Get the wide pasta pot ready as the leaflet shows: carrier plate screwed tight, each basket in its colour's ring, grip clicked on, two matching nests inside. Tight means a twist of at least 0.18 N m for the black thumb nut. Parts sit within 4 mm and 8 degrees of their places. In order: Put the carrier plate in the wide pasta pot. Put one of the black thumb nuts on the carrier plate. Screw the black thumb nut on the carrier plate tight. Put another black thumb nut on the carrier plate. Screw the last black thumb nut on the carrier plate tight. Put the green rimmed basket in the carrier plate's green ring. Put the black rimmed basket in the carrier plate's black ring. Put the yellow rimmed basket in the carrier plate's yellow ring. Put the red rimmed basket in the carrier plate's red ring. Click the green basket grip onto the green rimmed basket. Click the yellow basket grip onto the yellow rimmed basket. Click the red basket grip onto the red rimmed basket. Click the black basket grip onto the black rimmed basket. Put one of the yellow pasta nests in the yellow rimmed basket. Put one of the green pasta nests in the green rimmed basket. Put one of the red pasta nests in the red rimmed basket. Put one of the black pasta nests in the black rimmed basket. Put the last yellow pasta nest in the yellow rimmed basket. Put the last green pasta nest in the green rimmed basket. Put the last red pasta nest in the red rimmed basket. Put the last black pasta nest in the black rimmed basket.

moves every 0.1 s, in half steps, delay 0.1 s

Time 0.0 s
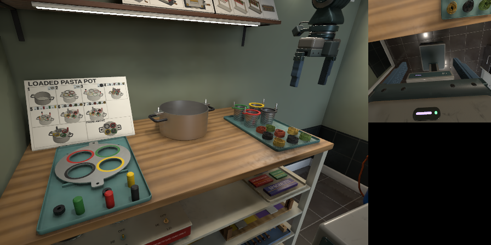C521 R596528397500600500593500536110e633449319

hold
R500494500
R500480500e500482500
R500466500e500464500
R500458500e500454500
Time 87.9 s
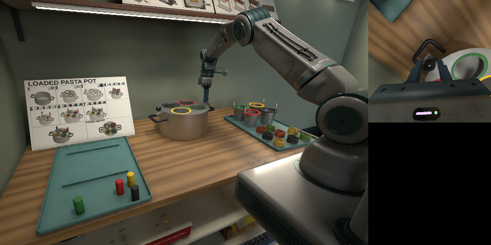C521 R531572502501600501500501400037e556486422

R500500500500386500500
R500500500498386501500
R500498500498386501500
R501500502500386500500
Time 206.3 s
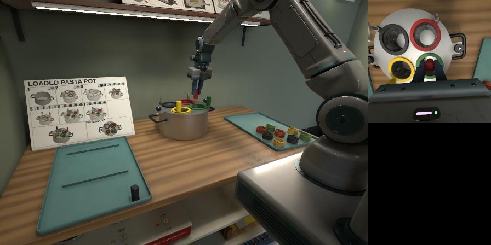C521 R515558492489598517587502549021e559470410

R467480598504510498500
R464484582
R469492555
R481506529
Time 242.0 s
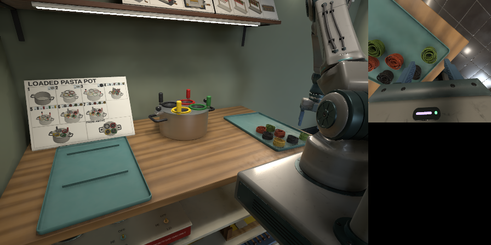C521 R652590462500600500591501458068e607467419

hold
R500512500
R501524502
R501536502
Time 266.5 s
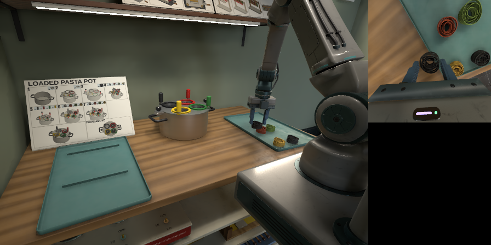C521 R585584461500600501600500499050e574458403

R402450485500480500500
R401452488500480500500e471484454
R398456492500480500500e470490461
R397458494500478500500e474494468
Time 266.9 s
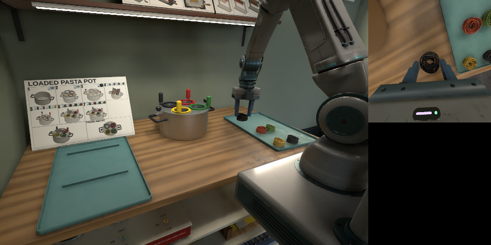C521 R565574458500600501599499513050e568454393

R395460500499478503500e473500477
R395462504499478503500e472506487
R394468511500478500500
R393474518500476500500
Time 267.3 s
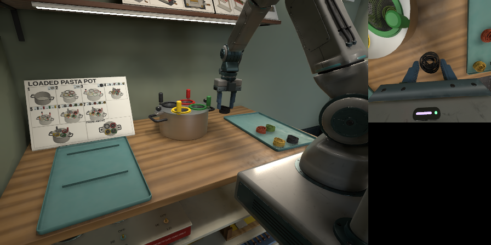C521 R543566458500600501596500528050e562455389

R392478526500476500500
R396482533500476500500
R397488539501476502500
R397494543501474502500
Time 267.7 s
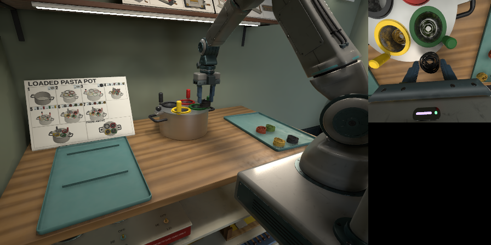C521 R521561464500600500590499544050e553462394

R399498549500474500500
R402500554500476500500
R407504561501480502500
R413510560501484502500
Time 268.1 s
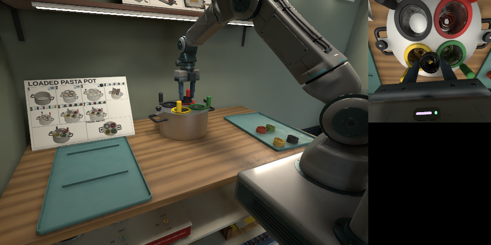C521 R500561474500600500580500560050e543477405

R430516556501490502500
R445520547
R467520529501498502500
R486520513
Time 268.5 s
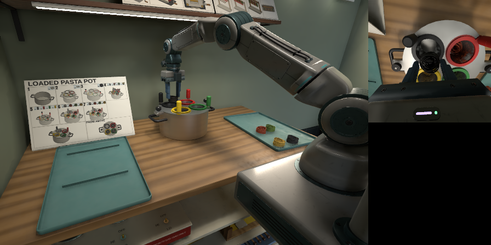C521 R486564485500600500576500565050e537495414

R497512504
R498504501
hold
R499500498
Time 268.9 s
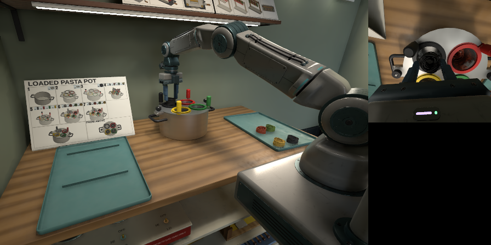C521 R485567486499600501576500565050e537497415

hold
hold
R500504500
R501508502
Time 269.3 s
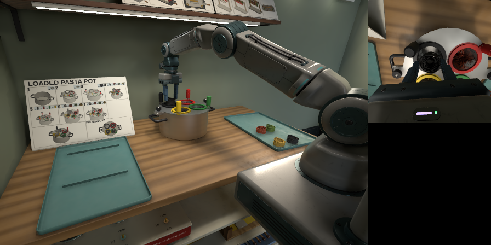C521 R485567485499600501576500565050e537496415

R500514500
R500518500
R500520500
R500516500
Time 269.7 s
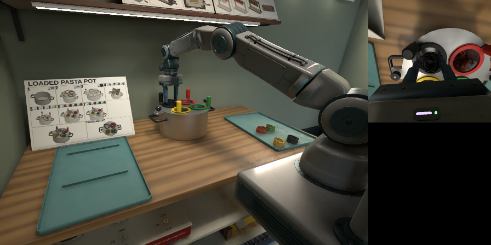C521 R485570485500600501576500565050e537498415

R500512500
R500508500
hold
hold
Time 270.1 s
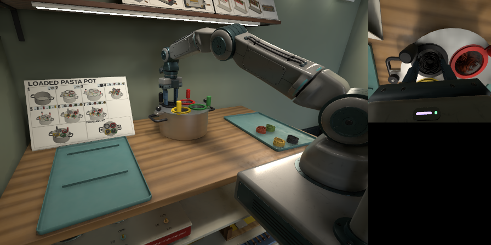C521 R485572485500600500576500565050e536498415

hold
R500500500500500500514
R500500500500500500510
hold
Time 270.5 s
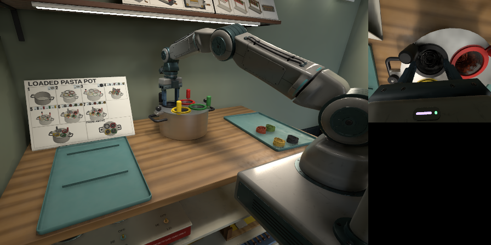C521 R485572486500600500576500565062e536498415

hold
R500496500
R500492500
R500488500
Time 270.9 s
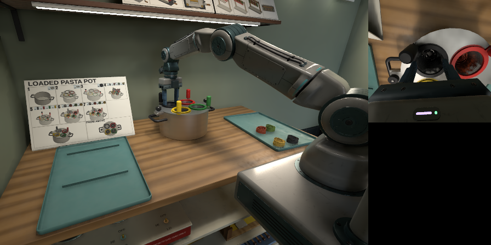C521 R485572485500600500576500565060e536498415

R500486500
R500488500
hold
hold
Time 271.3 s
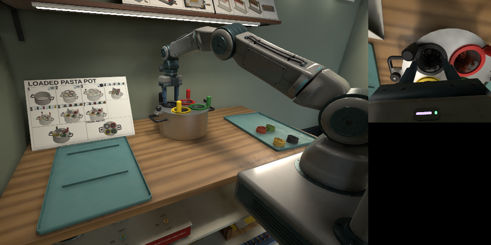C521 R485570485500600500576500565060e537498415

hold
R506480499
R515460495500500500506
R540442487500504500500
R567440478500506500500
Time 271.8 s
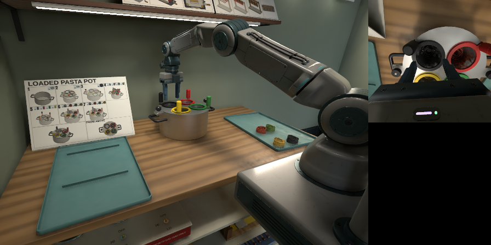C521 R488563484500600500577500564066e539491413

R590446474500510500500e540402454
R601462469500514500500
R604476467499518498500
R606482466499520498500
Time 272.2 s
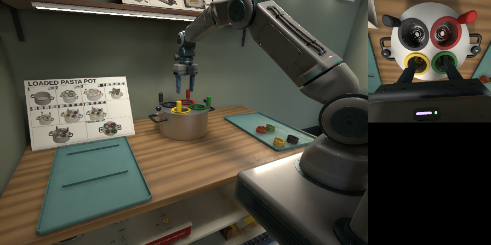C521 R508554478499600501582500557066e548471403

R609490467500520500505
R608496466500520500500
R605500465499520498497
R603502465499520498500
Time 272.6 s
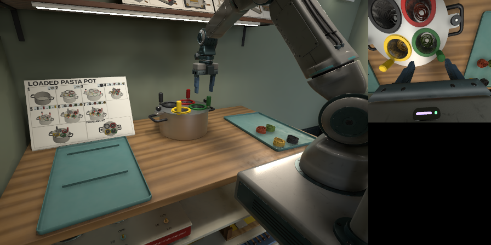C521 R530553471499600501590500544069e559459395

R603508465497520499500
R606512466498520501500
R605514469500520500500
R604516467499520498500
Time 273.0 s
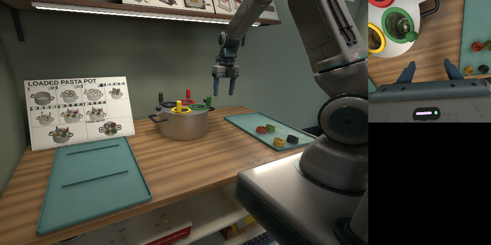C521 R552555465499600501595501531068e569452390

R604520467499520498500
R602524468500520500500
R604528467500520500500
R603532465499520498500
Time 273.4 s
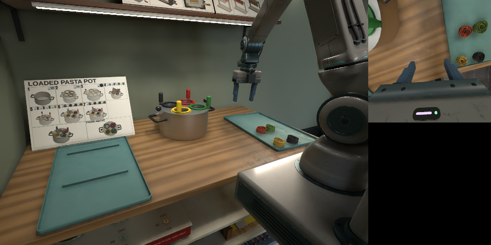C521 R573560458499600501599501516068e577449387

R602536468499520498500
R599538470500520500500
R597546471500520500500
R592552471500518500500
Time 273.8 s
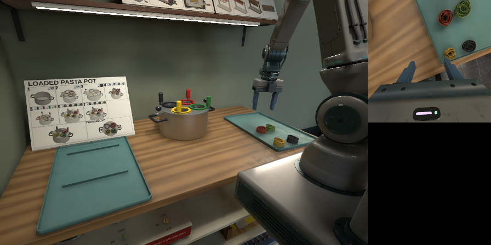C521 R594569451499600501600501502068e583448389

R585562474499516498500
R575568477499512498500e515524553
R556570482499508498500e512528556
R536564487e514526551
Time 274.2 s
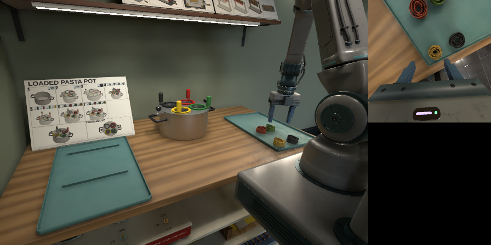C521 R610582446500600500600500493068e587453399

R519546493e511520537
R507530497e507514523
Re503506510
R500504500
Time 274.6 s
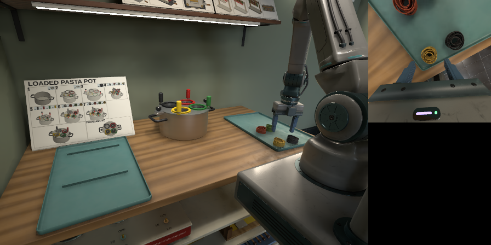C521 R612590445500600500600500493068e589456405

hold
hold
R499512503
R499526503
R499538503
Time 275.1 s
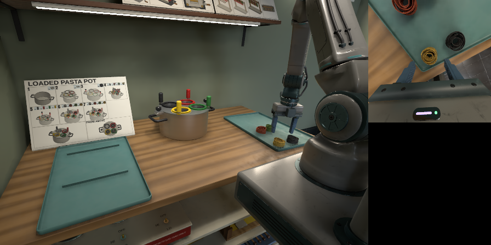C521 R612592446500600500600500492068e589457407

R501540502
R500536500
R500528500
R500522500
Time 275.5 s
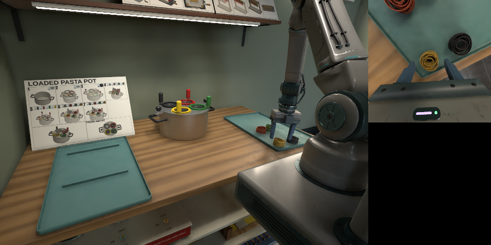C521 R612599446500600500600500492068e591461413

R500516500
R500508500
hold
hold
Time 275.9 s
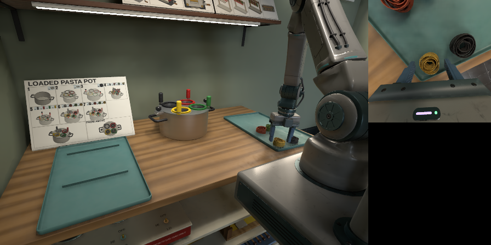C521 R612602446500600500600500493068e592463414

R499500498501502502460
R500500500501500502460
R500500500500500500460
R498500501500500500490
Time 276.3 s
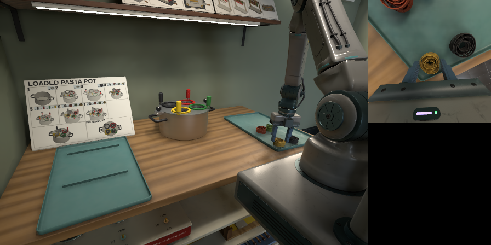C521 R612602446500600500600500492050e592463414

R497496499500500500490
R499478498500500500490
R491458500
R465438506500496500500
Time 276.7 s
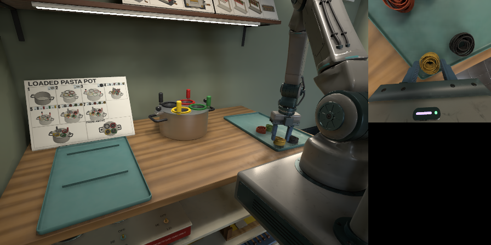C521 R612597446500600500600500492050e591460411

R435428514500492500500
R415426517499488498500
R405432515499484498500
R401440517500478500500
